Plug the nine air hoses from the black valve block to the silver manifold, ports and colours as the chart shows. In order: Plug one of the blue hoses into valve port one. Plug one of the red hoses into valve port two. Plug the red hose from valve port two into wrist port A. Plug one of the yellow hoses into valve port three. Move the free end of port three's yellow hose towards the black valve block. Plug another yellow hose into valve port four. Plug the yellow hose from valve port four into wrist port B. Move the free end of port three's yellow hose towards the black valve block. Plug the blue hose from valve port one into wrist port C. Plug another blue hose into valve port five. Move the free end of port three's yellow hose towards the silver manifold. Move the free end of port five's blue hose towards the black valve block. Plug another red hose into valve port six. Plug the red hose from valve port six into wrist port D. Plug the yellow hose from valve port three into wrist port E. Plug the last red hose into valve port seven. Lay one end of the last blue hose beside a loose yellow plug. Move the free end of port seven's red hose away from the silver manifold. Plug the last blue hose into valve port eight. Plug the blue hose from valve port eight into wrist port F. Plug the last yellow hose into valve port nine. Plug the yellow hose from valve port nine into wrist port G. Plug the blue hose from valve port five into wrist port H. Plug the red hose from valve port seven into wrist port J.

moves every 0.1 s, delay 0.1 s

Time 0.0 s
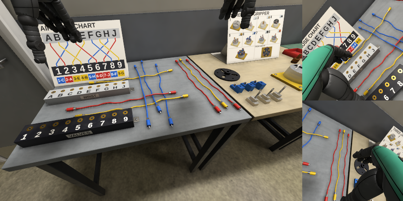C543 R551513337500600499507501600096t515488623i521606624m504606625r487607622l472604602e604507264 L452519315500600500492500400096t515512623i521394624m504394625r487393622l472396602e383512257 E505529

hold
R512499494500502500500
R531498485500505500500
R546497478500507500500
R551497476500508500500
R550497476500508500500
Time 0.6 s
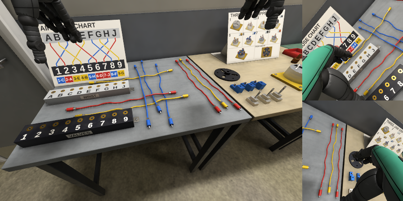C543 R566512330500600500516500599096t515488623i521606624m504606625r487607622l472604602e613510256 L452519315500600500492500400096t515512623i521394624m504394625r487393622l472396602e383512257 E505529

R549497476500508500500
R547498475500508500500
R547498472499508500500
R545498468499508500500 L500499499
R543499465499508499500
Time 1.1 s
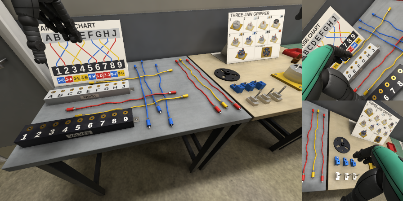C543 R592511315499600500531500595096t515488623i521606624m504606625r487607622l472604602e623516240 L452519315500600500492500400096t515512623i521394624m504394625r487393622l472396602e383512257 E505529

R540499463500507499500
R538500461500507500500
R535501459500508500500
R533501457499508500500
R531502455499507500500
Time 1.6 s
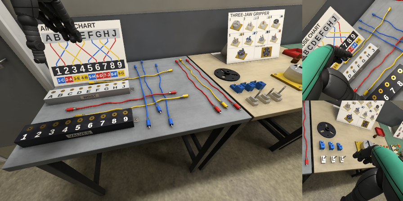C543 R610511295500600500543500590096t515488623i521606624m504606625r487607622l472604602e628523223 L452519315500600500492500400096t515512623i521394624m504394625r487393622l472396602e383512257 E505529

R529502454499507500500
R527502456500506500500
R523501461500506500500e498512469
R521501464499505500500e496508469
R523501461499506499500e494506465
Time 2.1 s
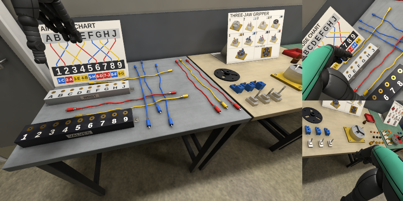C543 R622513277499600501551500586096t515488623i521606624m504606625r487607622l472604602e628531206 L452520316500600500492500400096t515512623i521394624m504394625r487393622l472396602e383512257 E505529

R525502458499506499500e492507462
R517501470500505500500e493505472
R507500487e496500487
hold
hold
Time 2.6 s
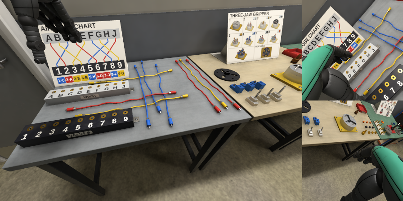C543 R629513265500600500557500582096t515488623i521606624m504606625r487607622l472604602e626532194 L452519315500600500492500400096t515512623i521394624m504394625r487393622l472396602e383512257 E505529

R500499501
hold
hold
R500499499
hold
hold
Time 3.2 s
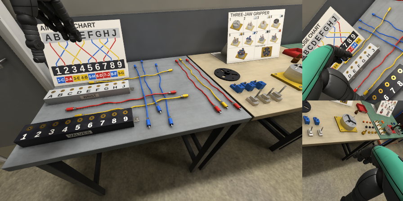C543 R629512264500600500557500582096t515488623i521606624m504606625r487607622l472604602e626532194 L452519315500600500492500400096t515512623i521394624m504394625r487393622l472396602e383512257 E505529

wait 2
Li498500500m500512501r500507501l500501501
Li496500500m500543488r500533498l502518507
Li495500500m501559464r502561474l505549500
Lm502545454r502555453l507563474
Li498500500m502521465r504532452l505544454
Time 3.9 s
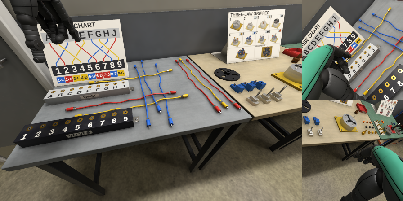C543 R629512265500600500557500582096t515488623i521606624m504606625r487607622l472604602e626532194 L452519315500600500492500400072t515512623i516396624m505454586r490457587l477456592e383512257 E505529

Lm501505485r502506471
Lm501502493r500501491l500501480
Lm500500495r500500494l501500494
Ll501500496 B501498502
Lr500500498 B504490511
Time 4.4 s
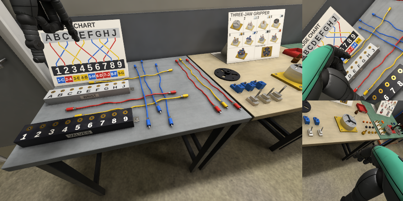C543 R629512265500600500557500582096t515488623i521606624m504606625r487607622l472604602e626532195 L452519315500600500492500400072t515512623i516395624m506456575r490460567l479461561e383512257 E505529

R501500500 Lr500500499 B510477524
B516464537
B522454548
B526447557
B529442563
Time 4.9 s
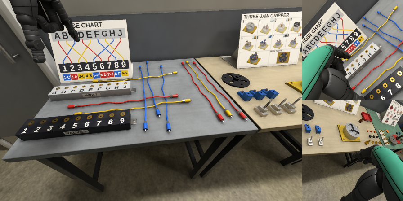C543 R629512264500600500557500582096t515488623i521606624m504606625r487607622l472604602e622532191 L452519315500600500492500400072t515512623i516394624m506456574r490460566l479461560e381512259 E505529

B529440565
B529441563
B526445558
B523452550
B517462540
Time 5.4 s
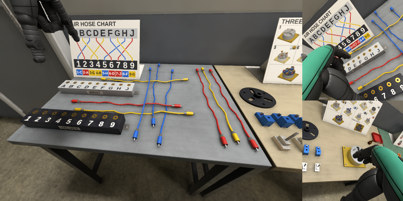C543 R629513264499600500557500582096t515488623i521606624m504606625r487607622l472604602e623532192 L452519315500600500492500400072t515512623i516394624m506456574r490460566l479461560e381512258 E505529

B512475527
B505488513
hold
hold
hold
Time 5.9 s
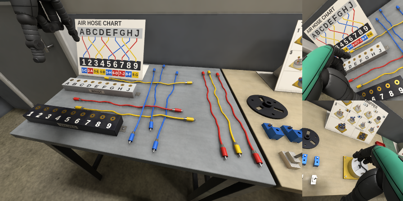C543 R629512264500600500557500582096t515488623i521606624m504606625r487607622l472604602e626532195 L452519315500600500492500400072t515512623i516394624m506456574r490460566l479461560e383512257 E505529

hold
hold
hold
hold
hold
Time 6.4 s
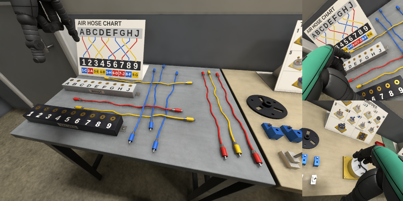C543 R629512264500600500557500582096t515488623i521606624m504606625r487607622l472604602e626532194 L452519315500600500492500400072t515512623i516394624m506456574r490460566l479461560e383512257 E505529

R500496499e499494496 L500496499
R500491499e496484487 L500490499e501498504
R500483498501500500500e495474481 L500482498501500500500e503494506
R500478497e495468481 L500478497e503489506
R499472498e496463483 L500471498e504481503
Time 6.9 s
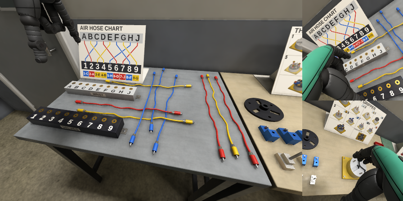C541 R629513267500600501557499582096t515488623i521606624m504606625r487607622l472604602e624529192 L452519317500600500492500400072t515512623i516394624m506456574r490460566l479461560e384515262 E505529

R500471498e497462487 L500471499e505480503
R500474500e498466489 L500474500500500500500e504481501
R500475501e498468490 L500476501e503481500
R500478501e498471490 L500479500e502481498
R500480500e498473491 L500480500e502482498
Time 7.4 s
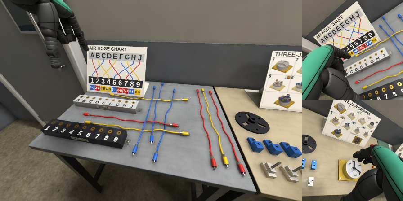C538 R630514273500600501557499582096t515488623i521606624m504606625r487607622l472604602e624527193 L453521324500600500492500400072t515512623i516394624m506456574r490460566l479461560e387520269 E505529

R500481500e499475492 L500481500e502483499
R500478500e499472493 L500478500e503482500
R500478501e499471492 L500479500e502481499
R500478500e498470492 L500478500e503481499
R500478500e499472493 L500479501e503482500
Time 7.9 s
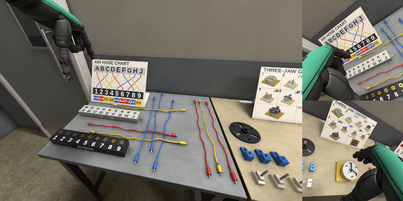C535 R630517279500600501557499582096t515488623i521606624m504606625r487607622l472604602e624526195 L453524330500600501492501400072t515512623i516394624m506456574r490460566l479461560e389524274 E505529

R500478501e499471494 L500479501e503482500
R500477502e498469493 L500478501e504481501
R500478501e498469493 L500479501e504483501
R500480500e497469492 L500480501e504485502
R500483501500500500500e496469489 L500484501499500500500e503486501
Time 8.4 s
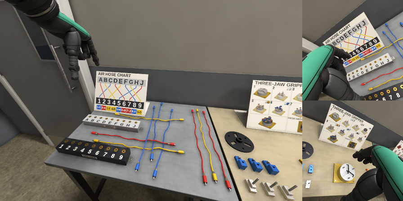C532 R631519284500600501557500582096t515488623i521606624m504606625r487607622l472604602e623524197 L453526335500600501492501400072t515512623i516394624m506456574r490460566l479461560e391529279 E505529

R500490501e495474490 L500490501e504492502
R500496501e496485493 L500496501e504500504
Re498496497
R500499501
hold
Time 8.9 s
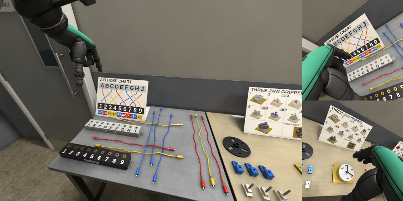C531 R631522286500600500557500582096t515488623i521606624m504606625r487607622l472604602e622522195 L454529337500600500492500400072t515512623i516394624m506456574r490460566l479461560e392533282 E505529

hold
hold
E500508
E500531
E500558
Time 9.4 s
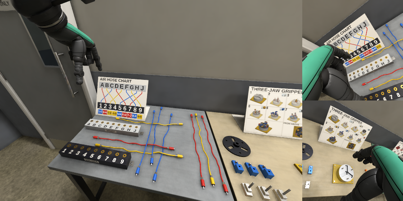C533 R631521286500600501557500582096t515488623i521606624m504606625r487607622l472604602e622522196 L454528337500600500492500400072t515512623i516394624m506456574r490460566l479461560e392532282 E505530

E500576
E500572
hold
hold
hold
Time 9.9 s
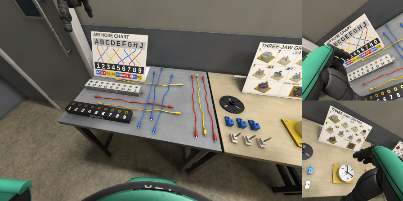C550 R631515289500600501557500582096t515488623i521606624m504606625r487607622l472604602e622515199 L454522341500600500492500400072t515512623i516394624m506456574r490460566l479461560e392526286 E505548

hold
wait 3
L500500500
L501503501499502501500
L502508503496505502500
L504516505492510504500
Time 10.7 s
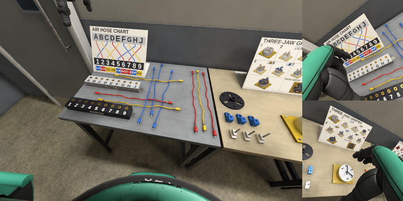C551 R631515290500600501557500582096t515488623i521606624m504606625r487607622l472604602e622515199 L454524341498600496487496401072t515512623i516394624m506456574r490460566l479461560e393526286 E505548

L506525506489515506500
L508533507486521507500e510514511
L510540508484526507500e514518514
L511547507482531506500e517521515
L513553506481534505500e518522514
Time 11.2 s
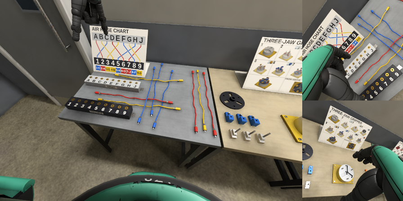C551 R631514289500600501557500582096t515488623i521606624m504606625r487607622l472604602e622515199 L457540343483596476455471416072t515512623i516394624m506456574r490460566l479461560e399532292 E505548

L514558503480537502500e520526513
L515562500479539498500
L516564497480541494500
L518565494481540491500
L518564490482538487500
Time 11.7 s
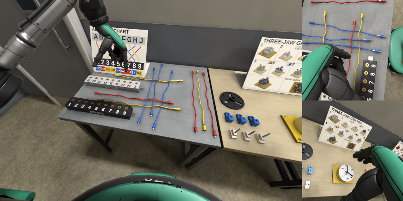C551 R631515289500600501557500582096t515488623i521606624m504606625r487607622l472604602e622515199 L465571342465586462414455477072t515512623i516394624m506456574r490460566l479461560e410547298 E505548

L518561487483535485500
L518558484486532483500
L517553482488527482500
L515546482489523482500
L513538484491518484500
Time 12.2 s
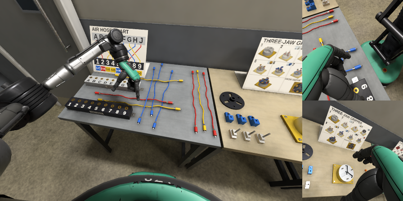C551 R631515289500600501557500582096t515488623i521606624m504606625r487607622l472604602e622515199 L474600334469586459407483534072t515512623i516394624m506456574r490460566l479461560e420561298 E505548

L511530486493514487500
L508521489495509490500
L505512493497505494500
L502505497499502497500
hold
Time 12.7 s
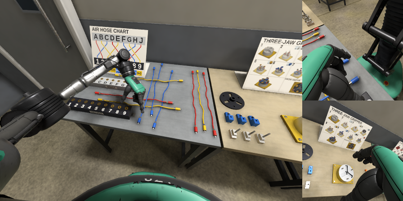C551 R631515289500600501557500582096t515488623i521606624m504606625r487607622l472604602e622515199 L478610329476587456412500548072t515512623i516394624m506456574r490460566l479461560e424567297 E505548

hold
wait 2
L500519500t500495501i500504501e500497502
L500538500t500490501i500510501e504500501
L499546500t500489501i500511501
L501538500t500489500i500513497
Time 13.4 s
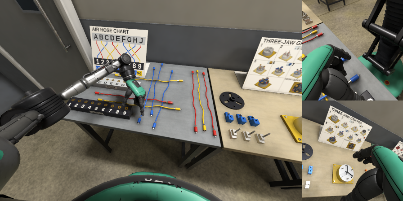C551 R631515290500600501557500582096t515488623i521606624m504606625r487607622l472604602e622515199 L478621329476586456412500548058t515503624i516404625m506456574r490460566l479461560e426567297 E505548

L501522500t500489495i500513489
L500509500t498487488i500514483
Lt496484484i501511486
Lt495487486i501510493
Lt499488492i501510498
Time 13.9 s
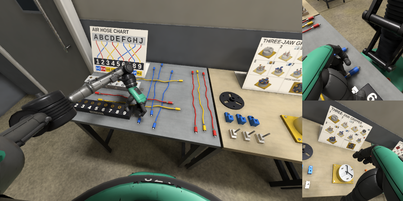C551 R631515290500600501557500582096t515488623i521606624m504606625r487607622l472604602e622515199 L478627330475587457412499548032t516487611i516423608m506456574r490460566l479461560e429569297 E505548

Lt501489497i501505500
Lt501495499i501505500
hold
hold
L499500500t500499500
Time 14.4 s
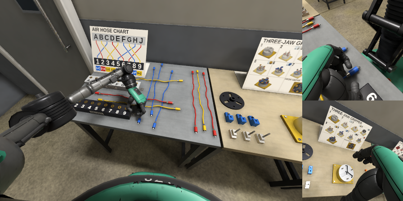C551 R631515290500600501557500582096t515488623i521606624m504606625r487607622l472604602e622515199 L478627330476587456412500548018t517477606i518433608m506456574r490460566l479461560e428569297 E505548

Lt500499500
Lt500497500
L505503497501498500500t500499500i500502499
L513510490502492499500t500495499i500506498m500500498r500500498l500500498
L517516486503489498500t500499500i500501500m501500500r500500499l500499500
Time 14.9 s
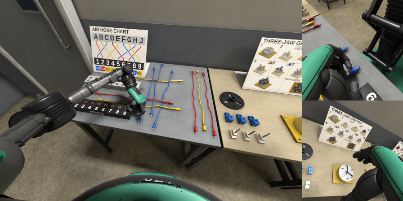C551 R631515290500600501557500582096t515488623i521606624m504606625r487607622l472604602e622515199 L479628329477587456411500546015t517475606i518434607m506456574r490460566l479461560e427570295 E505548

L515518487503490498500t501499500i500498500m500500501r500500501l500500501
L509519492502494499500t500501501i499497501r500500501l500500501
L505517496501497499500
L502513499
hold
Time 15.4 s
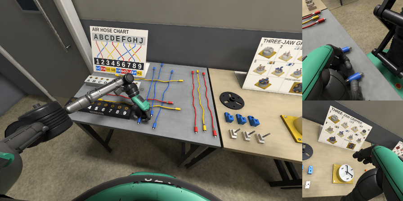C551 R631515290500600501557500582096t515488623i521606624m504606625r487607622l472604602e622515199 L485637324484589457406500535014t517473607i517433608m506457575r490460566l478461560e425575291 E505548

L500502500
hold
hold
L500501500
L500502500
L500502500
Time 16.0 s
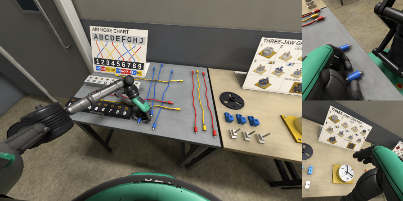C551 R631515290500600501557500582096t515488623i521606624m504606625r487607622l472604602e622515199 L485638324484589457406500535014t517474607i517433608m506457575r490460566l478461560e426575291 E505548

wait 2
L500501500
L500503500
hold
Lt499499500
hold
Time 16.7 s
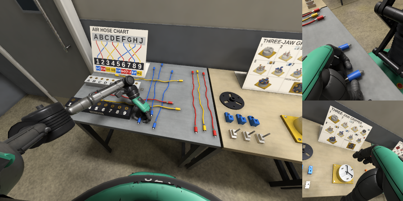C551 R631515290500600501557500582096t515488623i521606624m504606625r487607622l472604602e622515199 L485639325484589457406500535013t518473606i517433608m506457575r490460566l478461560e426575291 E505548

hold
hold
hold
Lt499495500i500505500
hold
Li501505500
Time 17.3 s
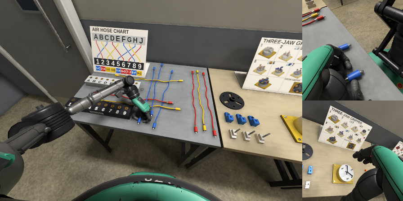C551 R631515290500600501557500582096t515488623i521606624m504606625r487607622l472604602e622515199 L485639325484589458406500535010t518471606i518435608m506457575r490460566l478461560e426575291 E505548

Li501505500
hold
Lt499503500i500505500
Lt500498499i500503499m500500499
Lt501489495i502510494m500500497r500500498l501500498
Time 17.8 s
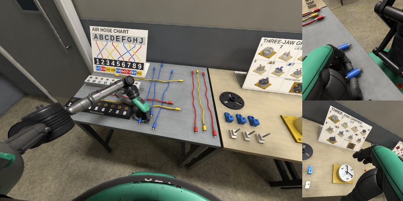C551 R631515290500600501557500582096t515488623i521606624m504606625r487607622l472604602e622515199 L485639325484589457406500535006t518470606i518441608m506457575r490460566l478461560e426575291 E505548

Lt502479490i504516489r500500497
Lt502478488i504518487m500500497r500500497l501500497
L499493500t502478488i504520487m500500497r500500497
L499479499t502479489m500500497r500500497l501500497
L500475500t503482491i504519489m500500497r500500497
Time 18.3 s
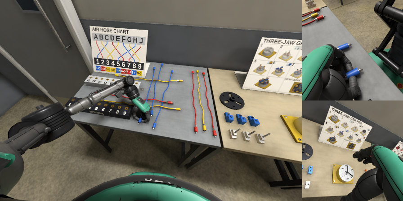C551 R631515289500600501557500582096t515488623i521606624m504606625r487607622l472604602e622515199 L485636324484589457406500535001t517465605i519442607m506456569r490460562l479461556e425575291 E505548

L500484500t502486493i503516491m500500497r500500497l500500498
Lt502490495i502512493m500500497r500500497l500500498
Lt502492496i502510494m500500497l500500498
Lm500500497r500499497l500499498
Li502511494
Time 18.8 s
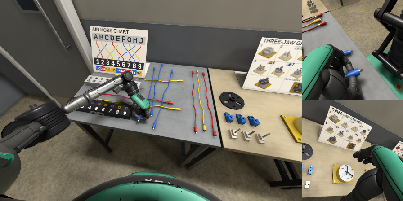C551 R631515290500600501557500582096t515488623i521606624m504606625r487607622l472604602e622515199 L485632324484589457406500535001t518466605i518442608m506456565r490460558l479460553e423574291 E505548

hold
Lm500499499r499499499l500499499
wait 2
Lt501492497r500498499l500499499
Le502505497
L500499500e504509495
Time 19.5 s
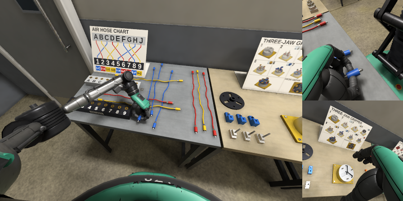C551 R631515290500600501557500582096t515488623i521606624m504606625r487607622l472604602e622515199 L485632324484589457406500535002t518466605i518442608m506455563r490458556l478458551e424574291 E505548

L500490500501500500500e498503497
L500477501502499500500e491495500
L499461504505498499500e483489501
L499450505508497497500e479487500
L499442507511496496500
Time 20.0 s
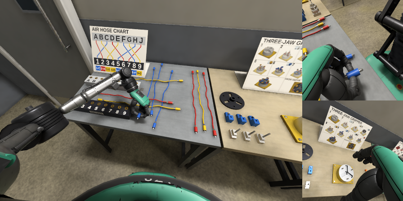C551 R631515289499600501557500582096t515488623i521606624m504606625r487607622l472604602e622515199 L485618326487592463406500533002t518466606i518442608m506455563r490457555l478458550e418572290 E505548

L499441508513495496500t502489495i503513492
L499441509513495496500t502487493i503515490
L499441509513495496500t502484492i504517489
L500441509514495496500t502482490i504518487
L500442509514495496500t502485493i503516490m500500499
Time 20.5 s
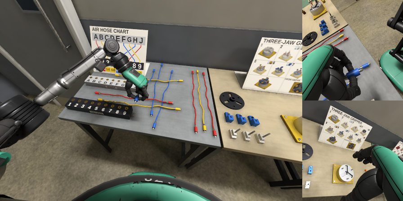C551 R631515289499600501557500582096t515488623i521606624m504606625r487607622l472604602e622515199 L485589331496599485403499525002t517466605i518443608m506455563r490457555l478458550e410564291 E505548

L499442509514495496500t502490496i502512493r500499499
L499442509514495497500t502492497i502510494e493478506
L497442507514496497500e494476507
L495442505514498497500r500500501
L488449498513503497500t501491496
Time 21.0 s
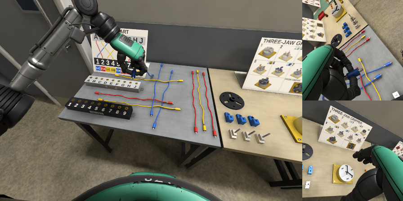C551 R631515290500600501557500582096t515488623i521606624m504606625r487607622l472604602e622515199 L484562336501600508402500518002t518466606i518442608m506455562r490456555l478458550e406554293 E505548

L480457491513509497500
L476471486511514497500t501490495i502511493
L475483484509517497500t502488494i503513492
L477493483507519497500t502485492i503515490m500500501
L479498484506520497500t503483490i504517488
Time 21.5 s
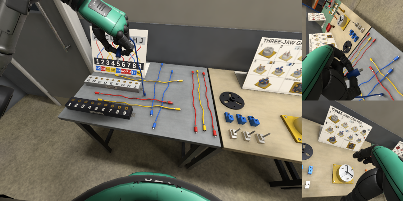C551 R631515289499600501557500582096t515488623i521606624m504606625r487607622l472604602e622515199 L475546332510596526407500537002t518466606i518442608m506455562r490457556l478458550e399550289 E505548

L480502484505520497500t503481489i505519487
L480504485505520497500t503479488i504521485
L479506485505520497500
L477508485505520496500
L474515486505519495500
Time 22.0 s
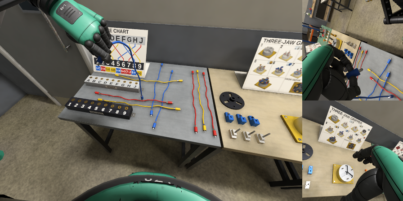C551 R631515289499600501557500582096t515488623i521606624m504606625r487607622l472604602e622515199 L465546324526592530425499566001t518466605i519443607m506455563r490457556l478458550e393554281 E505548

L470524487504518494500e476503466
L469536491504512494500e469494455
L470546497504505495500e470491451
L473552503503500495500t504480489i504520486e478493456
L475553509503497495500t503484492i503516490m500500499r500500499e487499465
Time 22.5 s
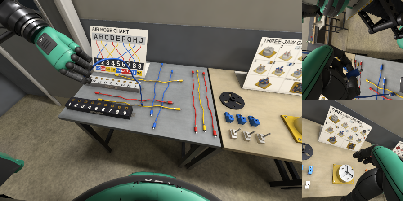C551 R631515289499600501557500582096t515488623i521606624m504606625r487607622l472604602e622515199 L451562320541586531440500580001t517466606i519443607m506455563r490457556l478458550e380552261 E505548

L474550514503493495500t503482490i503517488e491503469
L471547516504489495500t503480488i504519486e494505471
L469538516505485495500t503479487i504520485e496508471
L471528514506483496500r499500500
L473520513506481496500i504520486
